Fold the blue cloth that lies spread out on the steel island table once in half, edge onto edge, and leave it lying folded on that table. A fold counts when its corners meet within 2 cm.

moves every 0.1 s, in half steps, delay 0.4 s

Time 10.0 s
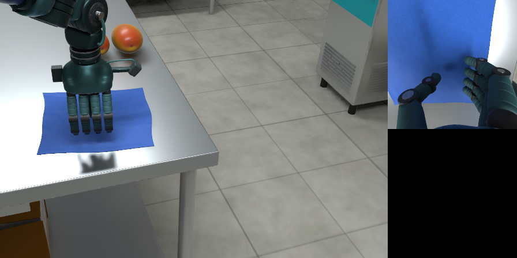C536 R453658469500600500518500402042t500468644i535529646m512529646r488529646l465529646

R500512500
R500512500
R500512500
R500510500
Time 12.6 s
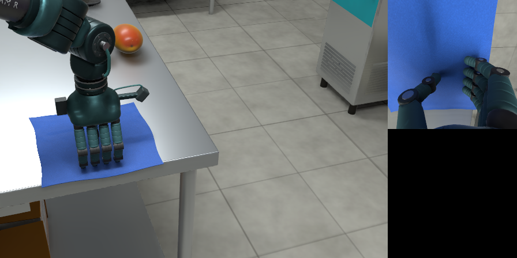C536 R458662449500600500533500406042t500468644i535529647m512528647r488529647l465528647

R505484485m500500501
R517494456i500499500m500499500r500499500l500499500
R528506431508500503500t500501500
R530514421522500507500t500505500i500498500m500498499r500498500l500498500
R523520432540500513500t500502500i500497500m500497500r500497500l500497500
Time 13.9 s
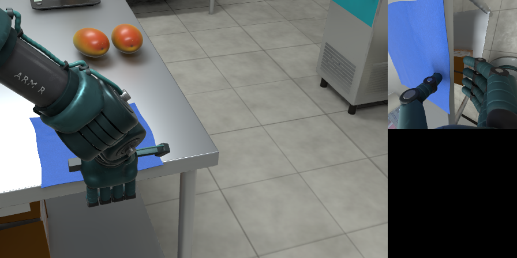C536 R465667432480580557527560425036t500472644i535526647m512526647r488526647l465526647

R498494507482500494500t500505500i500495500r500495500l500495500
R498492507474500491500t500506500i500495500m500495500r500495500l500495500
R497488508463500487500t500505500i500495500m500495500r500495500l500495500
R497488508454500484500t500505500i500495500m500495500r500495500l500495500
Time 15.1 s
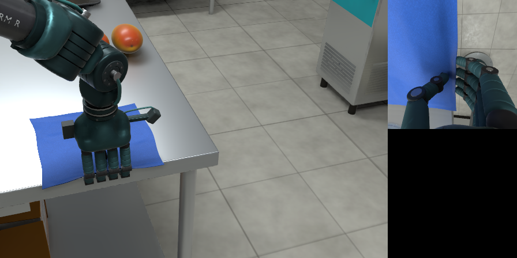C536 R464662435501600496534496406006t500486644i535510647m512510647r488510647l465510647

R484498543459500486500t500504501i500494500m500494500r500494500l500494500
R482500547463500487500t500505500
R481502551471500491500t500507499i500497499l500497499
R480502554481500493500t500506498i500498499m500495498r500496498
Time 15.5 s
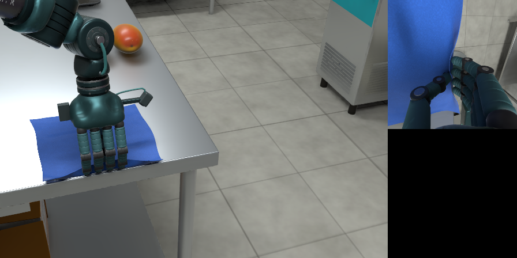C536 R462661440511594469531467411000t500489644i535505647m512504647r488505647l465505647

R482502553t500509496i500497499m500494497r500495498l500497499
R482500550497498500500t500512495i500496499m500492497r500493497l500496499
R484496546511498504500m500492496
R485490544523500509500t500511495i500498499
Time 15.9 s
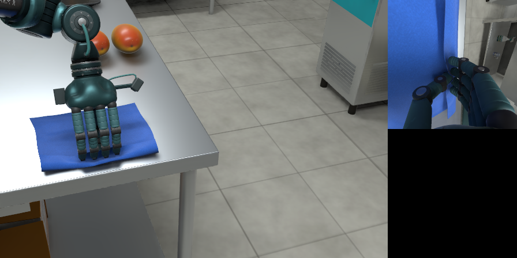C536 R459660450517585451528448420000t500490646i535501646m512504649r488504648l465501646

R486484541529502509500
R486484541529500509500t500511495
R484486546528500511500
R484490548525500510500
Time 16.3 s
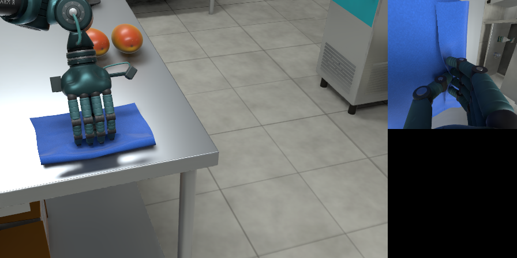C536 R455659460515589457530454416000t500490646i535497646m512504648r488504648l465497645

R482494550521500509500
R482498550517500507500
R485504547514500504500
R487508543510500502500
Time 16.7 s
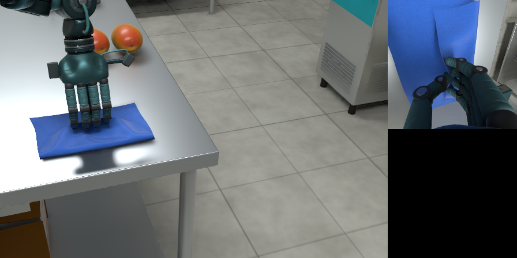C536 R451656470509596474532472409000t500491646i535497645m512504648r488504648l465497645

R488512535
R491514526
R494512518501500502500
R498512510
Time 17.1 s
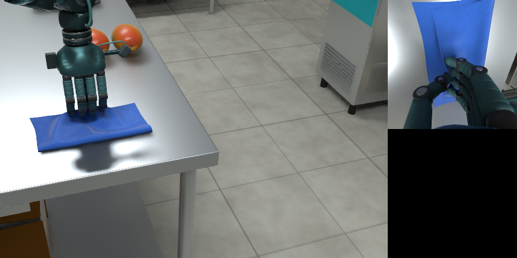C536 R447657481506598483533482407000t500491646i535497645m512504648r488504648l465497645

R500506503503500500500
hold
R500498500
hold
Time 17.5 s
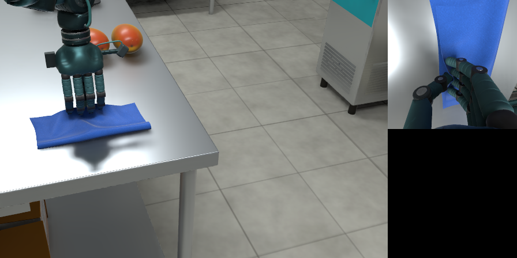C536 R446660485506598483533482407000t500491646i535497645m512504648r488504648l465497645

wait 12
Rt500507496i500504501m500496498r500497498l500504501
Rt500495498i500513502m500508499r500508499l500515502
Rt500485499i500525502m500518499r500519499l500521502
Rt500482500i500520501m500516499r500517500l500524501
Rm500512499r500513499l500516499
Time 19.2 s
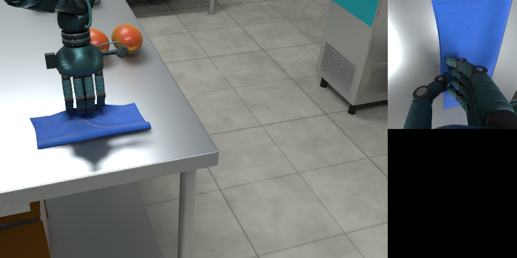C536 R446660485506599484533483407000t500491645i535497645m512504648r488504648l465497645

Ri500509500m500508500r500508500l500510500
Rm500505500l500504500
Rr500503500l500502500
hold
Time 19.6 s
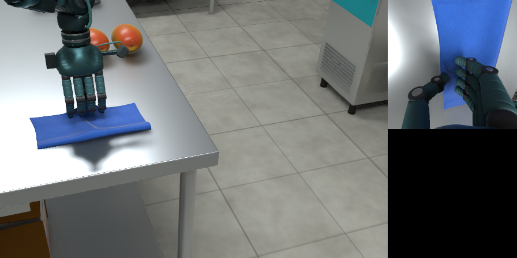C536 R446660485506599484533483407021t500480645i535518647m512519647r488519647l465518647

hold
hold
R500496500
R500486500t500497500i500503500m500503500r500503500l500503500
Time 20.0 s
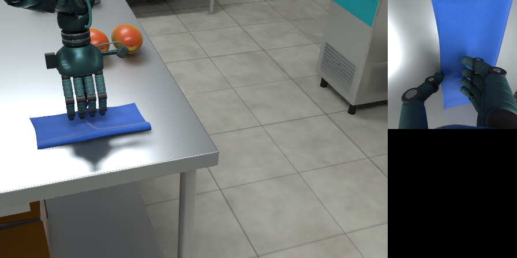C536 R446660485506599484533483407034t500473645i535525647m512525647r488525647l465525647

R498472501501500502500t500496500i500504500m500504500r500504500l500504500
R502444496505500503500
R506414489508500503500
R509402474511500504500
R513406460511500504500
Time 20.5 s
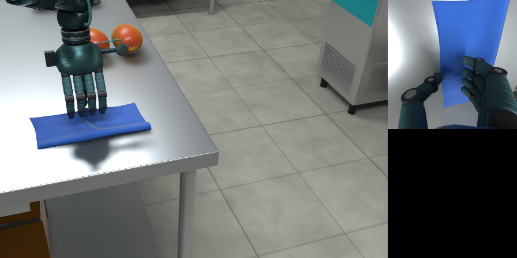C536 R446657485505599485533484407038t500471645i535527647m512527647r488527647l465527647

R521414442511500504500
R525428428510500505500
R524446429508500503500
R520464438507500502500
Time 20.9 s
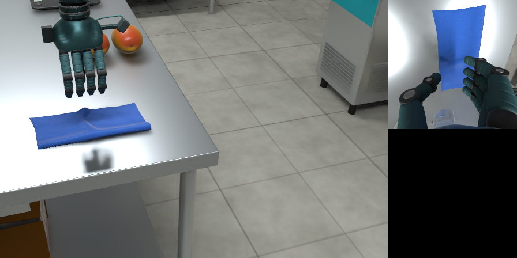C536 R448638480503600492533492406041t500469645i535529647m512529647r488529647l465529647

R513482460504500502500
R507494483
hold
hold
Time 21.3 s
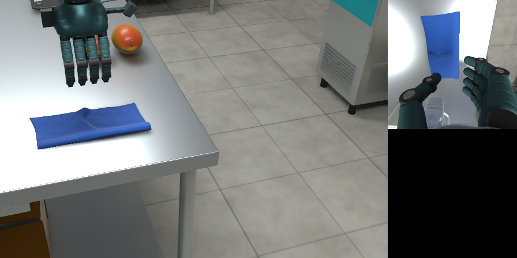C536 R453625466501600499534499406042t500469645i535529647m512529647r488529647l465529647

hold
hold
hold
hold
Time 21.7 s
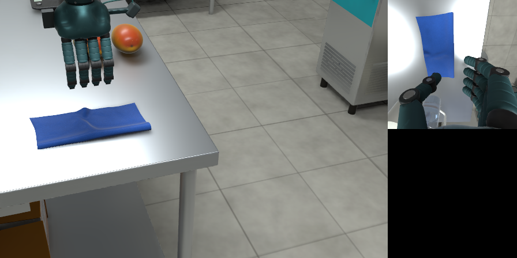C536 R454625463500600500533499406042t500469645i535529647m512529647r488529647l465529647

hold
hold
hold
hold
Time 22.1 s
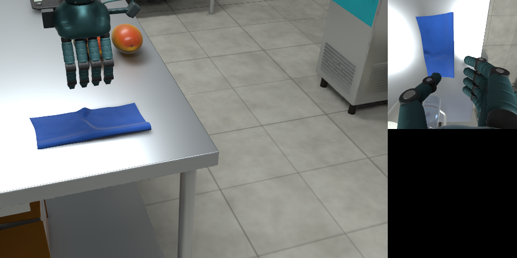C536 R454625464500600499534499406042t500469645i535529647m512529647r488529647l465529647

hold
hold
hold
hold
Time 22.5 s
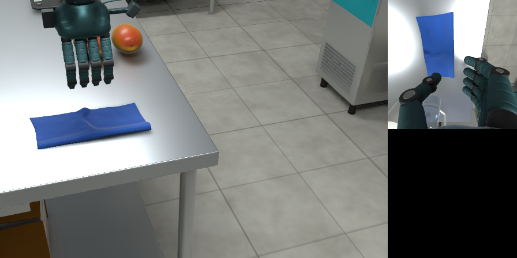C536 R454625464500600499534499406042t500469645i535529647m512529647r488529647l465529647

done
